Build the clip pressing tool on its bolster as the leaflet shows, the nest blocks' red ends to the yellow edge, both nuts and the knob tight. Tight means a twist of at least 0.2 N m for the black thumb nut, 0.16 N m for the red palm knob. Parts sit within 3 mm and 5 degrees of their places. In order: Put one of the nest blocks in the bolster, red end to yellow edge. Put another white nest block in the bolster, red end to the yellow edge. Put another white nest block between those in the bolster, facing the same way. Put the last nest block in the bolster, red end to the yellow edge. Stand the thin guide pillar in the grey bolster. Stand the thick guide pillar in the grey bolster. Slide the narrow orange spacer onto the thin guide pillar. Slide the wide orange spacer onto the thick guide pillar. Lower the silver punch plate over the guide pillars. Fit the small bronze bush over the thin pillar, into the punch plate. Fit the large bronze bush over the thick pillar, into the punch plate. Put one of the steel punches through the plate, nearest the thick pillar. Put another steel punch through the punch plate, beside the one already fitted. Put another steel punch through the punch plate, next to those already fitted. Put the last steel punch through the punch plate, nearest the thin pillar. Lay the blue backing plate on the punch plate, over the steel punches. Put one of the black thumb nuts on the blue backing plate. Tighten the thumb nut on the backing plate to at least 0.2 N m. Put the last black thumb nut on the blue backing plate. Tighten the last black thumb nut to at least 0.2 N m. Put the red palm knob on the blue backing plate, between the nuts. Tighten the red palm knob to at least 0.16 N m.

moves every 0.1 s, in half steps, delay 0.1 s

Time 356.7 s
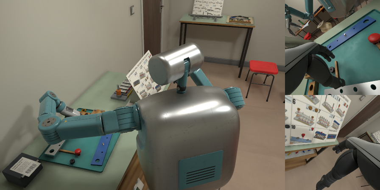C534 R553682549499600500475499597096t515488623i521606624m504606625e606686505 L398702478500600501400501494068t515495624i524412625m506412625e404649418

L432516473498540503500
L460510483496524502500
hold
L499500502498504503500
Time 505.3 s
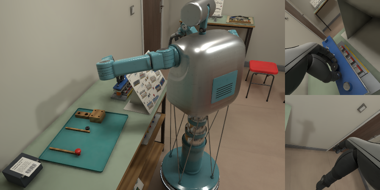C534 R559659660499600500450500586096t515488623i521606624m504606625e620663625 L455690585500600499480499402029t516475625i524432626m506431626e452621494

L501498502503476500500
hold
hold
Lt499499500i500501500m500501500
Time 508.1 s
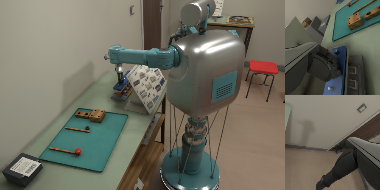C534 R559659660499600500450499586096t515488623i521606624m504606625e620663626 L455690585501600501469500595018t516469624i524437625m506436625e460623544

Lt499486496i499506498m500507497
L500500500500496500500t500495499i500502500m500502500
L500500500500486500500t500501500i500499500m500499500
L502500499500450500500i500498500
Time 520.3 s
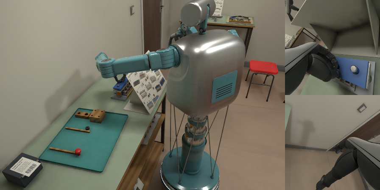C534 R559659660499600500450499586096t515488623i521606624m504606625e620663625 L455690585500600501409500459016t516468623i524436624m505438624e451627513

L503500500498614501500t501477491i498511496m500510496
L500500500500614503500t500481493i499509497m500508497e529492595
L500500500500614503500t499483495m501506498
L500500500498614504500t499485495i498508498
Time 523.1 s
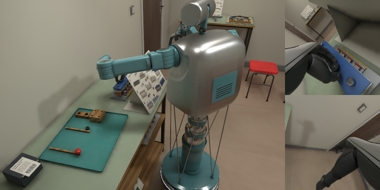C534 R559659660499600500450500586096t515488623i521606624m504606625e620663625 L454690585500600499456499410029t515475624i523432625m507431625e451622498

L501498502502482499500
hold
hold
L502500499500504500500t500499500i500501500m500502500
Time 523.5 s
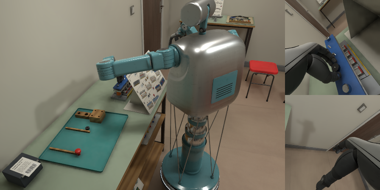C534 R559660660499600500450500586096t515488623i521606624m504606625e620663625 L455690586500600500476500403029t515475624i523432625m507431625e452621494

L502500499500508500500t500496500i500504500m500505500
L500500500500512500500
L500502500500518500500t500496500i500504500m500504500
L500502500498542501500t500501500i500499500m499500500
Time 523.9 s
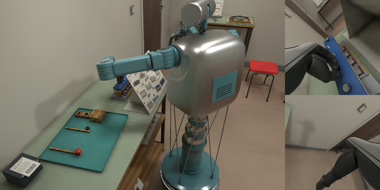C534 R559659660499600500450499586096t515488623i521606624m504606625e620663625 L455689585500600500471500404023t515472624i524435625m507435625e452621495

L500502500498570501500t501486496i499506498m499506497
L501502502500590500500t503473490i498513496m499512494
L501500502500602500500t503469486i498516494m500515493
L501500502500610500500t503471488i498515495m500513494
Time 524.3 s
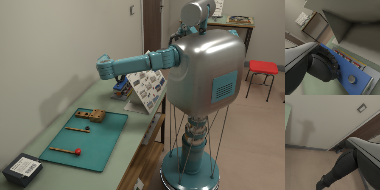C534 R559659660499600500450499586096t515488623i521606624m504606625e620663625 L455690585499600500432499427017t516469623i523436625m506438624e451624503

L503500500500614500500t502472488i498515495m500514494e510510613
L503500500498614501500t502474490i498514496m499513495
L503498500498614501500t501477491i498512496m499511496e525494607
L502500499498614501500t501480493i498510497m499509497
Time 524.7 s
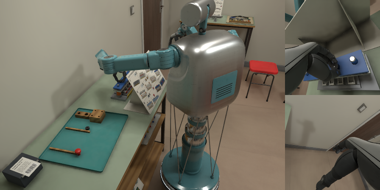C534 R559660660499600500450499586096t515488623i521606624m504606625e620663626 L455690585500600501401500511016t516469623i524437625m506438624e455627531

L502500499500612503500t500483495i499508498m500507498
L500500500500612503500t500486496i499507498m500506498e525488559
L499500498500614503500t500488496i499505498m500504498
L499500498498594504500t500490497m500503498
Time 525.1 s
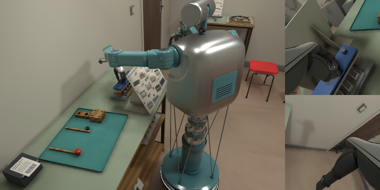C534 R559659660499600500450499586096t515488623i521606624m504606625e620663626 L455690585501600501433500574017t516470624i524437625m506438625e459625542

L499500498498550504500t500491498i499504499m500503499
Lt500487496i499506498m500505498
Lt500483494i499508498m500507497
Li499507498
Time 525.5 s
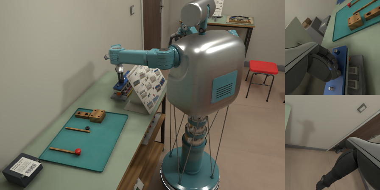C534 R559659660499600500450499586096t515488623i521606624m504606625e620663626 L455690585501600500470500595018t516470624i524436625m506438625e460624544

L500500500500498500500t500491498i499504499m500503499
L499500498500494500500t500499500i499500500m500501500
L499500498501474502500t500501500i500499500m500499500
L498500501501440502500t500502500i500498500m500498500
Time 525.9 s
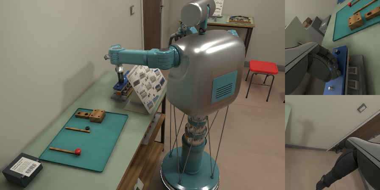C534 R559659660499600500450499586096t515488623i521606624m504606625e620663626 L455690585501600500468500595019t515471624i524436625m506438625e460624544

L498500501500412500500t501502500i500498500m500498500e492506481
L500500500500402500500t501502500i500497500m500497500
L499500498500402500500t501502500i500498500
L499500498500402500500i500499500m500497500
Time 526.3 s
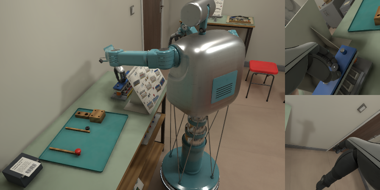C534 R559659660499600500450499586096t515488623i521606624m504606625e620663626 L455690586500600500422500563024t516473624i524434625m506435625e458626540

L499500498502402499500t500501500e471498422
L499500498502402499500t499501500i500499500
L500498500502402499500m501499500
L500498500502402499500
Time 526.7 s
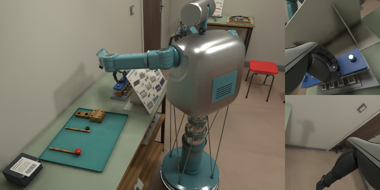C534 R559660660499600500450500586096t515488623i521606624m504606625e620663626 L455690585500600500400499495027t516475624i524432625m506432625e453626524

L500500500500402500500
L500500500500402500500e498478411
L502500499503406500500
L502498499503414500500
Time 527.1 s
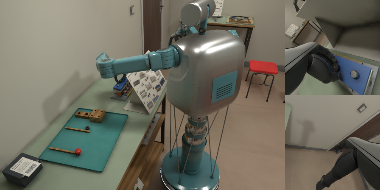C534 R559659660499600500450500586096t515488623i521606624m504606625e620663626 L455690585500600498429499430029t515475624i524432625m507432625e451624505

L502500499503422500500
L501500502503450500500
hold
hold
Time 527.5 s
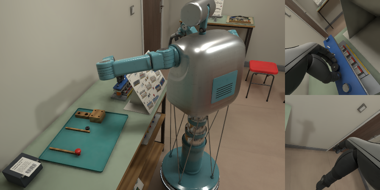C534 R559659660499600500450500586096t515488623i521606624m504606625e620663625 L455690586500600500476500403029t515475624i524432625m507432625e452621495

hold
L499500498500504500500t500496500i500503500m500504500
L500500500500508500500
L500500500500512500500t500496500i500504500m500504500
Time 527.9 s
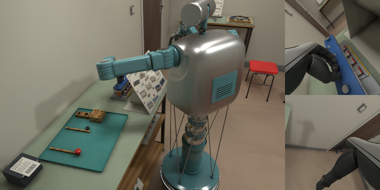C534 R559659660499600500450499586096t515488623i521606624m504606625e620663625 L455690586500600500475500403027t515474624i524432625m507432625e452621494

L500500500500518500500t500501500i500504500m500503500
L500500500500544500500t501491497i500503499m499504498
L500500500500570500500t502476492i499509497m499510496
L500500500499588498500t503466485i498515494m499515492
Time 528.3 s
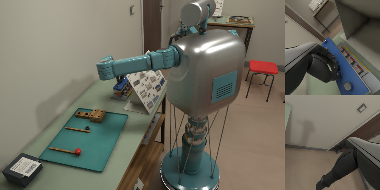C534 R559659660499600500450499586096t515488623i521606624m504606625e620663625 L455690585499600500458500409021t516472624i524436625m507436625e451622497

L501500502500602500500t503468486m499515493
L504500502500610500500t503470487i497516494m499515493
L503500500500614500500t502472488i497515495m500514494
L503500500498614501500t502474490i497513496m501512495e519504612
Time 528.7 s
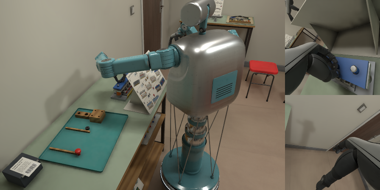C534 R559659660499600500450499586096t515488623i521606624m504606625e620663625 L455690585500600501405501469016t516468623i524437624m505438624e452627519

L501500502500614503500t501477492i498511497m501510496
L500500500500614503500t501480493i498510497m500509497e529492595
L502500499498614501500t500483495i499508498m500508498
L502500499498614504500t500485496i499506498m500506498
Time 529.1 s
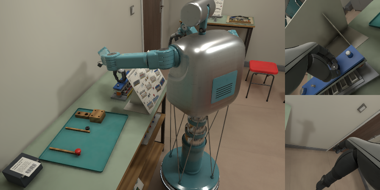C534 R559659660499600500450499586096t515488623i521606624m504606625e620663626 L455690585501600502409500541017t516469624i523437625m506438624e456627535

L500500500498612504500t500487496i499505498m500505498e518486542
L500500500500592503500t500488497i499504499m500504498
L500500500498550501500t499489497e504484512
Lt500487496i499506499m500505498
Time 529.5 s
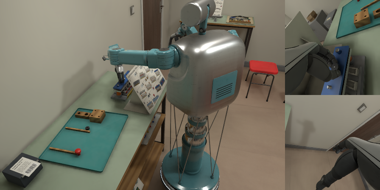C534 R559660660499600500450500586096t515488623i521606624m504606625e620663626 L455690585501600501463500593018t516470624i524436625m506437625e460624544

Lt500486496i499506498
hold
L499500498501498502500t500492498i499503499m500503499
L499500498501494502500t500499500i500500501m500501500
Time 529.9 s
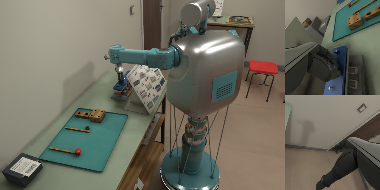C534 R559659660499600500450499586096t515488623i521606624m504606625e620663626 L455690586501600500469500595018t516470624i524436625m506437625e460623545

L499500498500474500500t500501500i500499500m500499500
L499500498500434500500t500501500i500498500m500498500
L500500500500404500500t500502500i500498500m500498500
L500500500500394500500t501502500i500497500m500497500e481508457
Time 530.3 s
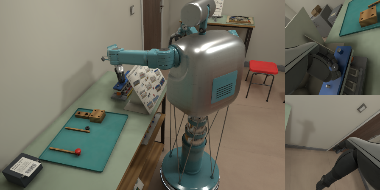C534 R559659660499600500450499586096t515488623i521606624m504606625e620663626 L455690585500600501440499580022t515472624i524434625m506436625e460624543

L500500500500394500500t501502500
L500500500500392500500m500498500
L499500498502392499500t500501500m500498500e470498411
L499500498502392499500i500499500
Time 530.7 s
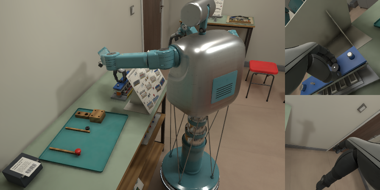C534 R559660660499600500450500586096t515488623i521606624m504606625e620663626 L455690585499600500401499513027t516474624i524432625m506433625e455626531

L500500500502392499500t499501500
L500500500502392499500
L500500500502394499500e496480402
L500500500503400500500
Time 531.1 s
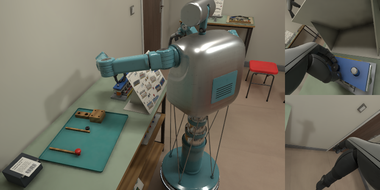C534 R559659660499600500450500586096t515488623i521606624m504606625e620663626 L455690585499600499421499438029t515475624i524431625m506432625e451625510

L502500499503414500500
L503498500503450500500
L501498502502482499500
hold
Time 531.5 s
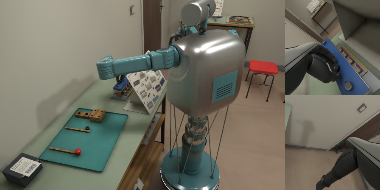C534 R559659660499600500450500586096t515488623i521606624m504606625e620663625 L455690586500600500461500408029t515475624i524431625m506432625e451621497

hold
Lt500497500i500503500m500503500
Lt500495500i500504500m500505500
Lt500495500i500504500
Lt500501500i500505500m500504500
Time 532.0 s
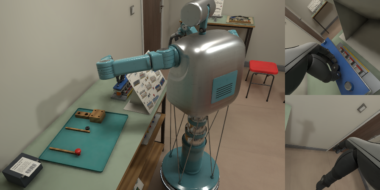C534 R559659660499600500450499586096t515488623i521606624m504606625e620663625 L455690586500600500461500408024t515473624i524434625m506434625e451621497

Lt501492498i499503499m500503499
Lt502476492i498510497m499510496
Lt504463484i498515494m499516492
Lt504463483i498516494m499516492
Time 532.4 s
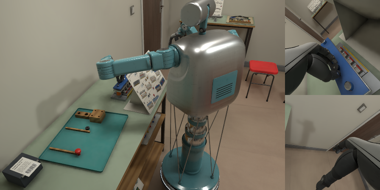C534 R559659660499600500450499586096t515488623i521606624m504606625e620663625 L455690585500600500461500408018t516470624i523437625m506437625e451621497

L501500502500510500500i498517494m500516492
L501500502500542500500t503467485i497516494m500515493
L501498502500574500500t502471488i497514495m500514494
L501498502500594500500t502474490i497513496m500512495
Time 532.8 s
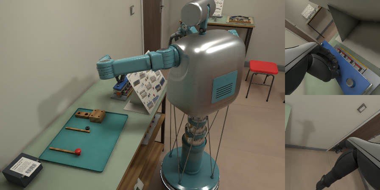C534 R559659660499600500450499586096t515488623i521606624m504606625e620663625 L455690585500600500444499417016t516469624i524437625m506438624e451622499

L501500502500602500500t501476491i498512496m500511495e501512590
L503500500500606500500t501479493i499511497m500510496
L502500499500606500500t500481494i499510497m500509497
L502500499498606501500t499481494i498509497m500508497
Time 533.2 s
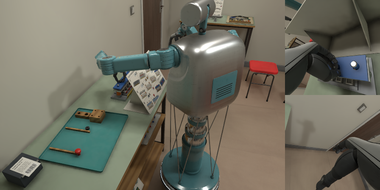C534 R559660660499600500450499586096t515488623i521606624m504606625e620663626 L455690585500600501403500478017t517470624i524437625m506438625e451625516

L502500499498606501500t498482494i498508497e526498597
L500500500498588501500m500507497
L498500497498564501500t498480494i499510497
L498498497498552501500t497478492i499512496m500506497
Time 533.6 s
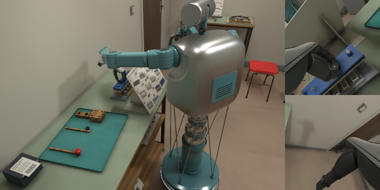C534 R559660661499600500450500586096t515488623i521606624m504606625e620663626 L455690586501600501412500548017t518470624i523436625m506440624e457626537

L498498497498548501500t497477492i499513496m500507497
L498500497500548503500
L498498497500548503500t495478492
L498498497498548501500e509488516
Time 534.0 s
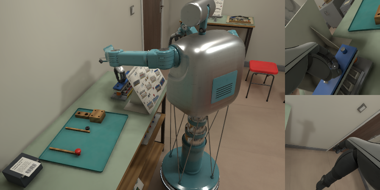C534 R559660661499600500450500586096t515488623i521606624m504606625e620663626 L455690586501600501431500573016t520469624i524436625m506440624e459626541

L498500497498548501500t493480492i498512496m500505497
L498498497500548503500
L499498496500548503500t492481493i498511496m500504498
L498498497500534500500t492480492i498512496
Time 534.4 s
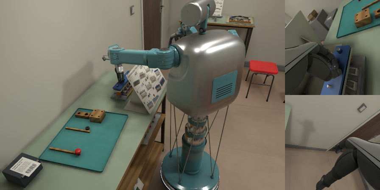C534 R559660661499600500450500586096t515488623i521606624m504606625e620663626 L455690586500600500464500593016t520469624i524436625m506441624e460624544

L498498497t492478492m500505498
hold
Lt491477491i498513496
Lt492480493i498511497
L498498497500500503500t496492498i499505499m500502499
L498498497500498503500t500501500i501500500m500499500
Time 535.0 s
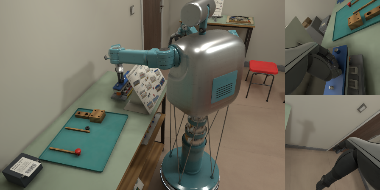C534 R559660660499600500450500586096t515488623i521606624m504606625e620663626 L455690586501600500469500595016t520469624i523436625m505441624e460624544

L498498497500496500500t500501500i501499500
L496500498500496500500t499501500i500498500m500498500
L497500500500496500500t499501500i500497500m500497500
L497500500501496502500t499504500i500495500m500494500
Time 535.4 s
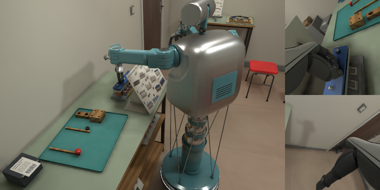C534 R559659660499600500450499586096t515488623i521606624m504606625e620663626 L455690585501600500467500594020t521472624i524434625m505439624e460624544

L497500500501496502500t496505500i500497500m501491501
Lt496504500m501491501
Lt496501500m501496501
hold
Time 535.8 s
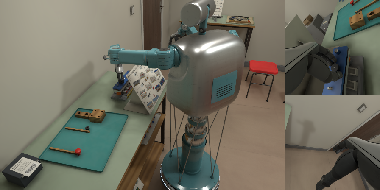C534 R559659660499600500450499586096t515488623i521606624m504606625e620663625 L454690585500600501465499593032t517476624i524430625m506429625e460624544

hold
L500500500500494500500t499500500
L500500500500484500500
L500500500500456500500
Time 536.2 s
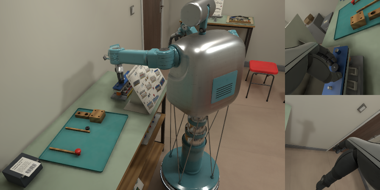C534 R559659660499600500450499586096t515488623i521606624m504606625e620663626 L454690585500600501462499592031t515476624i524430625m506430625e460624544

L500502500500426500500e492506486
L500502500500408500500
L499500498500406500500
L500498500499436498500
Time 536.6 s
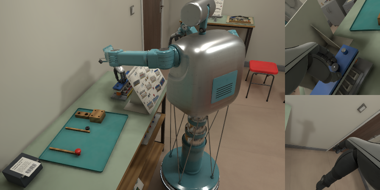C534 R559659660499600500450499586096t515488623i521606624m504606625e620663625 L455690585499600500419499558031t515476624i524430625m506430625e458625541

L500498500500474497500
hold
hold
Lt500498500i500502500m500501500
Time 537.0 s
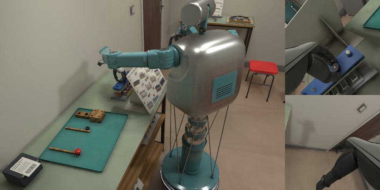C534 R559660660499600500450500586096t515488623i521606624m504606625e620663625 L455690585500600500409500541031t515476624i524430625m506430625e456626536

Lt500495500i500505500m500504500
Lt500495500i500505500m500504500
Lt500495500i500505500m500504500
Lt499500500i500505500m500504500
Lt500501500m500504500
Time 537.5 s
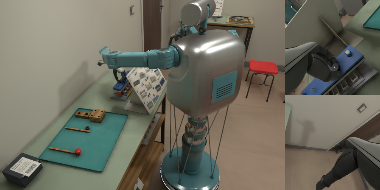C534 R559659660499600500450500586096t515488623i521606624m504606625e620663625 L455690585500600500409500541023t515472625i524436625m506434625e456626536

Lt500495499i499502499m500501500
L500500500500514500500t502479494i498509497m500507497
L500502500500532500500t504466486i497515494m500513494
L501500502500544500500t504464484i497518493m499514493e511492526
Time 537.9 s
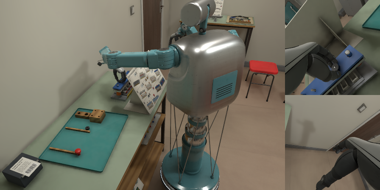C534 R559659660499600500450499586096t515488623i521606624m504606625e620663625 L455690585500600500411500545019t515471624i524437625m506437625e457626536

L502500499498546501500t502466485
L502500499498546501500t499468486m500512494
L502500499500546500500t497470488i498518494m501510496
L499500498500546500500t496472488i499517494m501508496
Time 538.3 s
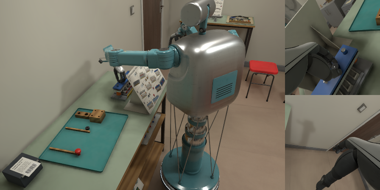C534 R559660660499600500450500586096t515488623i521606624m504606625e620663626 L455690585500600500429500571016t520469624i523436625m505440623e459625542

L498500497501546502500t495474490i499515495m500506498
L498500497501546502500t494477491i499514495m500504498
L499500498500546500500t493479493m500503499e502488506
L499500498498532501500t492481493i498513496m500502499
